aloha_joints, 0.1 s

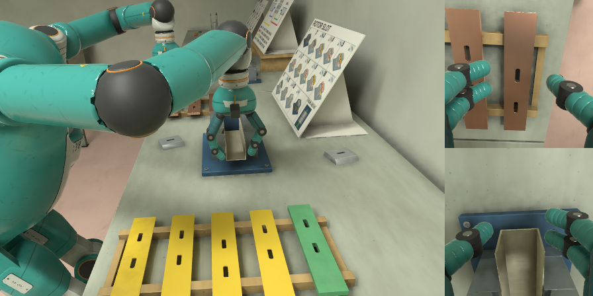R joints 96 74 -60 106 -85 94 67, 499 -245 64, 0 1 -100, -97 23 0, 50, tips 0 -34 145, 12 33 147, -12 33 147. L joints 97 79 -56 122 -79 96 -125, 423 222 92, 0 0 -100, -97 23 0, 53, tips 0 35 146, 12 -34 147, -12 -34 147. Torso joints 402. Base. Camera 303 -913 401, 22 88 -43, 96 -26 -5
[1.699, 1.377, -0.975, 2.135, -1.380, 1.679, -2.189, 0.42, 0.000, 0.035, 0.146, 0.012, -0.034, 0.147, -0.012, -0.034, 0.147, 1.678, 1.296, -1.045, 1.848, -1.488, 1.647, 1.178, 0.39, 0.000, -0.034, 0.145, 0.012, 0.033, 0.147, -0.012, 0.033, 0.147, 0.402, 0.000, 0.000, 0.000]

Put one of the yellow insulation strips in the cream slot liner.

[1.699, 1.377, -0.975, 2.134, -1.380, 1.680, -2.190, 0.42, 0.000, 0.036, 0.146, 0.012, -0.034, 0.147, -0.012, -0.034, 0.147, 1.662, 1.326, -1.039, 1.858, -1.483, 1.640, 1.157, 0.21, 0.000, -0.021, 0.145, 0.012, 0.020, 0.147, -0.012, 0.020, 0.147, 0.402, 0.000, 0.000, 0.000]
